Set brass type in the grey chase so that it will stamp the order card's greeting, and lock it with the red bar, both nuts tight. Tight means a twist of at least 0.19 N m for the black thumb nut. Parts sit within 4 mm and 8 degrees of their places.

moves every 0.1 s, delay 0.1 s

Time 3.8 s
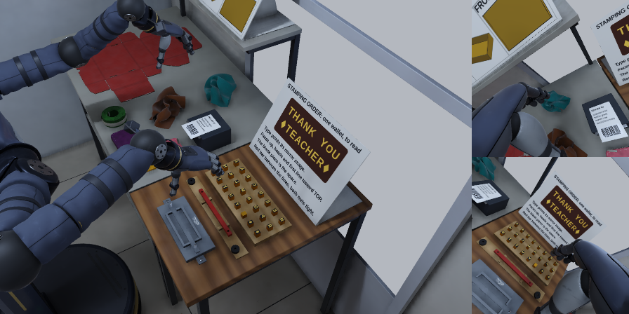C547 R475701417500600500575500566096t515488623i521606624m504606625r487607622l472604602e412653334 L456685523500600500425500433096t515512623i521394624m504394625r487393622l472396602e378685531

hold
B500500495
B500500482
R500500499 B500500464
R500500497 L501499497 B500500449
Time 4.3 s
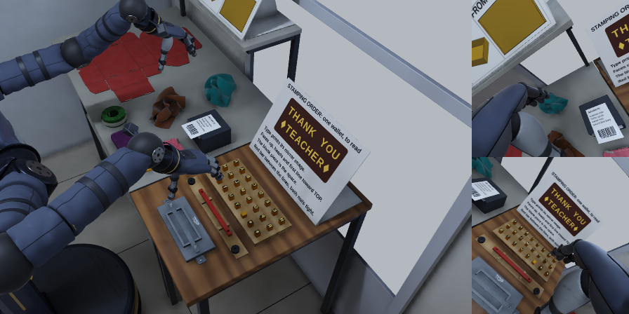C547 R475701412500600500577500564096t515488623i521606624m504606625r487607622l472604602e410653333 L459685519500600500423500436096t515512623i521394624m504394625r487393622l472396602e380685530

B500500439
B500500435
B500500437
L499500501 B500500444
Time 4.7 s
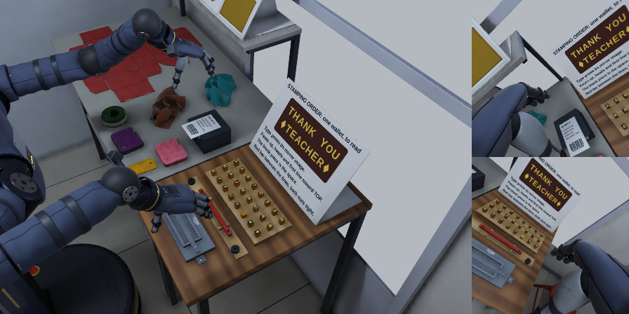C547 R468702385500600500588500548096t515488623i521606624m504606625r487607622l472604602e391653321 L473685493500600500412500452096t515512623i521394624m504394625r487393622l472396602e397685520

B500500456
B500500471
L500500502 B500500488
R500500503 L500500503
